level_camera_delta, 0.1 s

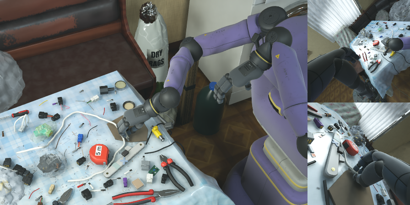R -40 1291 1031, -34 94 3, -89 -31 -33, 5, tips 16 30 105, 26 51 106, 7 51 106. L 273 987 948, 0 100 0, 90 0 44, 83, tips 17 11 104, 26 -92 107, 7 -92 107. Camera 1315, 3 74 67, 100 -4 0

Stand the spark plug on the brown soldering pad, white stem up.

R507498502503500488495t502515495i500489495m500494498 L500500500
